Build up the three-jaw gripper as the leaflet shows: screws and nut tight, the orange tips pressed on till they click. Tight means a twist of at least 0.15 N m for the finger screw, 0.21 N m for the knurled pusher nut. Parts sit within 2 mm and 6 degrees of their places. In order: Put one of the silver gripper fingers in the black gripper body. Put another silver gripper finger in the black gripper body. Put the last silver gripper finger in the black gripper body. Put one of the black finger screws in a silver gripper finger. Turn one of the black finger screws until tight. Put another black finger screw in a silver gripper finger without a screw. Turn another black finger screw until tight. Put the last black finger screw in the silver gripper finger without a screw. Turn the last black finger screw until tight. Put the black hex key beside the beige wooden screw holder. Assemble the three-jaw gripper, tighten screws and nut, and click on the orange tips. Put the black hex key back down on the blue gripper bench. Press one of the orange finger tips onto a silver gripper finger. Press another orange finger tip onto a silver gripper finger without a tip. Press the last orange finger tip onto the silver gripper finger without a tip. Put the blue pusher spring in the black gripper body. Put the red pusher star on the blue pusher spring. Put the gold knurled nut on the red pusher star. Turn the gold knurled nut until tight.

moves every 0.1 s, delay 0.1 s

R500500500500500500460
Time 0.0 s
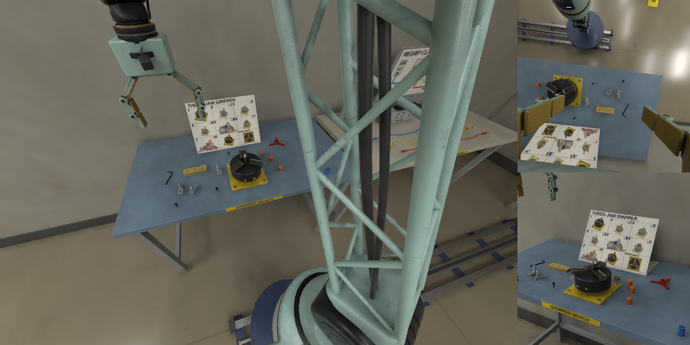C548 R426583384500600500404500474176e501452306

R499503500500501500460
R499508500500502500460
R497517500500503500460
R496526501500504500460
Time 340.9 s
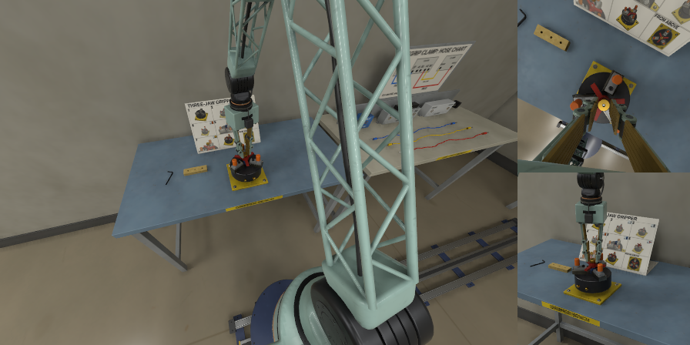C548 R482643415500600500580500560036e511468345

R500500500500467500500
R500500500500461500500
R500500500500460500500
R500500499500460500500
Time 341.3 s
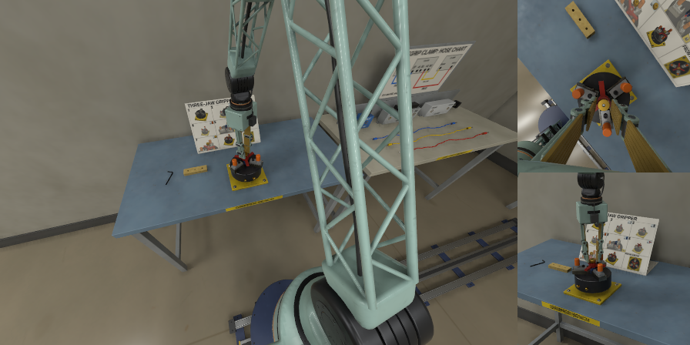C548 R482643415500600500542500591037e511468345

R500500500500460500500
R500500500500460500500
R500500500500460500500
R500500500500460500500
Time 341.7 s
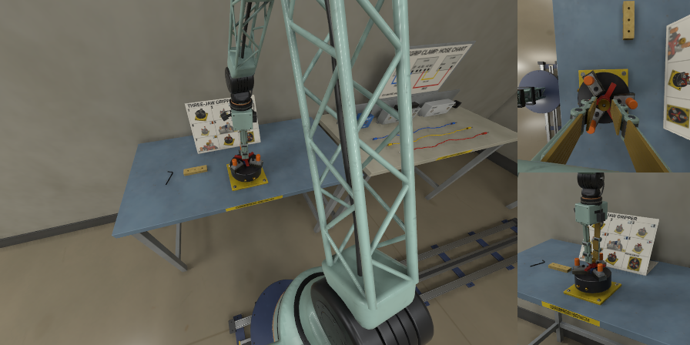C548 R482643415500600500473500596037e511468345

R500500500500461500500
R500500500500461500500
R500500500500460500500
R500500500500460500500
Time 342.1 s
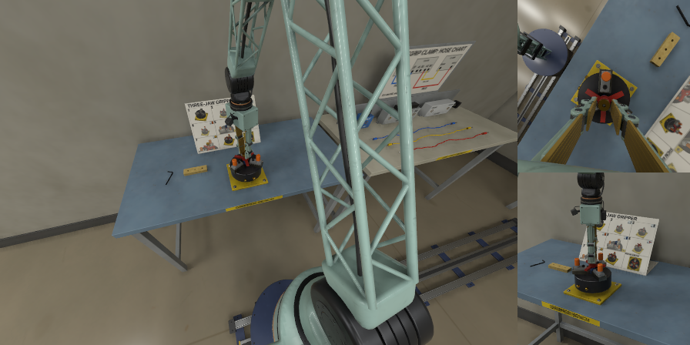C548 R482643415500600500422500563037e511468345

R500500500500460500500
R500500500500460500500
R500500500500461500500
R500500500500461500500
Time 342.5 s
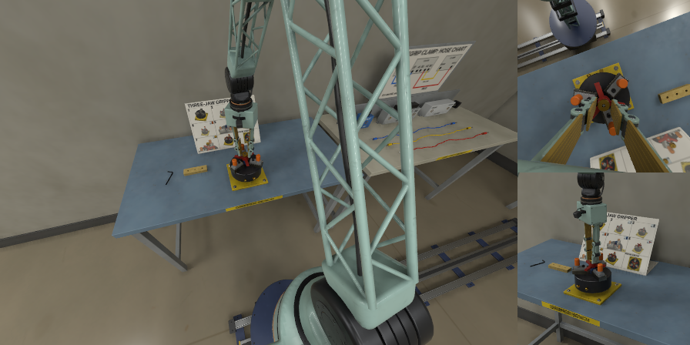C548 R482643415500600500400500506037e511468345

R500500500500460500500
R500500500500460500500
R500500500500461500500
R500500500500461500500
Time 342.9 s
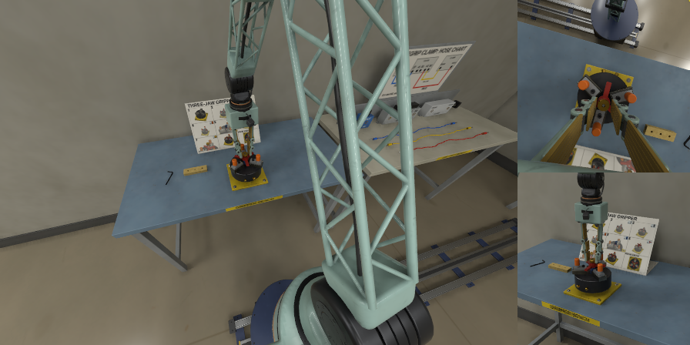C548 R482643415500600500412500453037e511468345

R500500500500460500500
R500500500500460500500
R500500500500460500500
R500500500500461500500
